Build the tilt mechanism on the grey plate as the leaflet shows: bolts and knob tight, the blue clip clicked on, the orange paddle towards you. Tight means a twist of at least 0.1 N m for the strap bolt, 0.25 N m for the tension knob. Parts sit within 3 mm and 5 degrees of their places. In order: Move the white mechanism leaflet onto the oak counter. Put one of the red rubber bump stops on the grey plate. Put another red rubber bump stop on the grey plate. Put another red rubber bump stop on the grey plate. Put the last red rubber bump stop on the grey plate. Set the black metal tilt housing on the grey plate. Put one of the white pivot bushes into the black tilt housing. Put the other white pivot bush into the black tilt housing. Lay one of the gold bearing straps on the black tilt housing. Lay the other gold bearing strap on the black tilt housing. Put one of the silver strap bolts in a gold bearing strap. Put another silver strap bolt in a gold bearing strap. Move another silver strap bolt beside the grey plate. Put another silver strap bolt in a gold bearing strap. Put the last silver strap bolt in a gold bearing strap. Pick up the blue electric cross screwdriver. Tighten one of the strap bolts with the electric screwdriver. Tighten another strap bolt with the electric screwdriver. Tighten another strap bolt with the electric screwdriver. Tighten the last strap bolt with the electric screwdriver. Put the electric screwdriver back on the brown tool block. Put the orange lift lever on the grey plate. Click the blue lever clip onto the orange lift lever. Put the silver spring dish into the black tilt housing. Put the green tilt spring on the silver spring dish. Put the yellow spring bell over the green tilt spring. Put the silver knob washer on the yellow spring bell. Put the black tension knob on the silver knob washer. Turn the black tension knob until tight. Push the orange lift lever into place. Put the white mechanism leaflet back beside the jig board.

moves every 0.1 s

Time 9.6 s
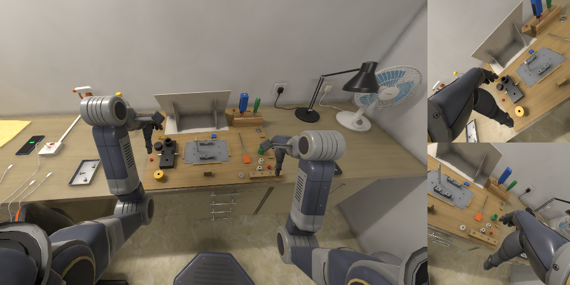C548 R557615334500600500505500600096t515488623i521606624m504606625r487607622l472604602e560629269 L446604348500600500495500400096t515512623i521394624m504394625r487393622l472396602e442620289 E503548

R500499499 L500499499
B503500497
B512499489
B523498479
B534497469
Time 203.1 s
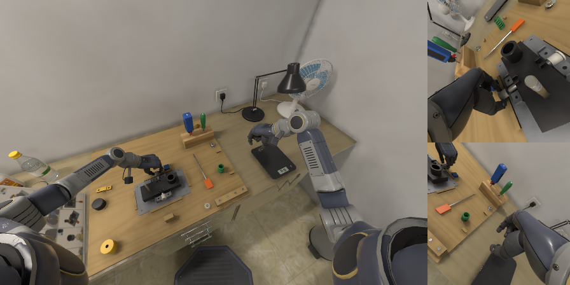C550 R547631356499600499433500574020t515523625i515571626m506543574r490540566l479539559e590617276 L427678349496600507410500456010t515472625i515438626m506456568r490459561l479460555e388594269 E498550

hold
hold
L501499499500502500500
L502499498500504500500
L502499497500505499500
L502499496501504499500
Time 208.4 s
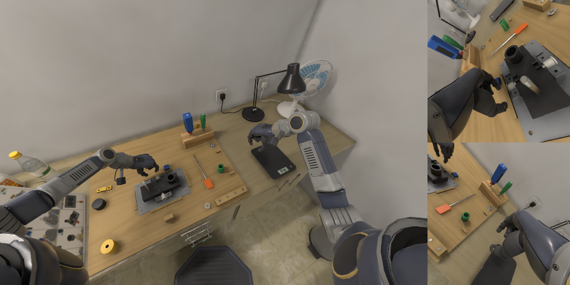C550 R547631356499600499433500574020t515523625i515571626m506543574r490540566l479539559e590617276 L422671345497600505415500447019t515477625i515430625m506456574r491460566l478461559e384590263 E498550

L492489497499482499500e490486490
L491491497498482499500
L489494496498482499500
L488497496499482498500
L488500495499482498500
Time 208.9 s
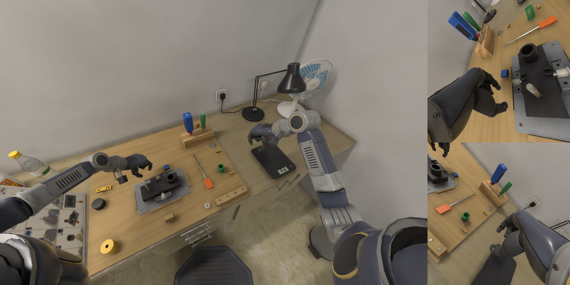C550 R547631356499600499433500574020t515523625i515571626m506543574r490540566l479539559e590617276 L417668344499600502438501422019t515477625i515430625m506456574r491460566l478461559e380583258 E498550

L487501495499481499500e495486496
L487500495499481499500e495482500
L487500495499482498500e495480502
L487501495499482498500e496480505
L487500495500482498500e497484503
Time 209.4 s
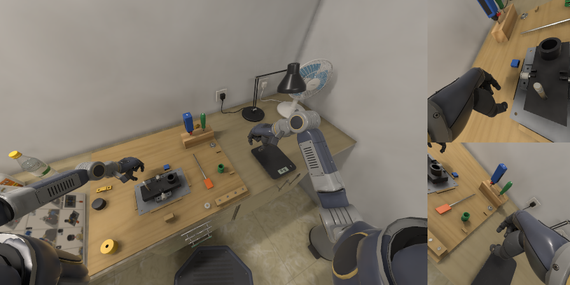C550 R547631356499600499433500574020t515523625i515571626m506543574r490540566l479539559e590617276 L409669341502600500468500405019t515477625i515430625m506456574r491460566l478461559e377574257 E498550

L488500495500482498500e498497493
L488501494499482498500e500517480
L487501494499481498500e503529474
L486500495500481498500e505528475
L486500495500481498500e507526478
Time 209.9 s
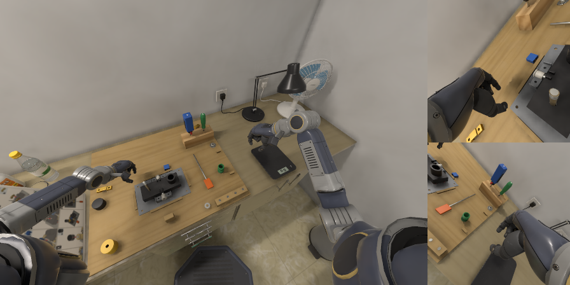C550 R547631356499600499433500574020t515523625i515571626m506543574r490540566l479539559e590617276 L402669339506600500503500400019t515477625i515430625m506456574r491460566l478461559e377582247 E498550

L486501495500481498500e509527480
L487501495501482499500e510525482
L487501495501482499500e510522485
L487500494500482498500e509517489
L487501494500482498500e509516491
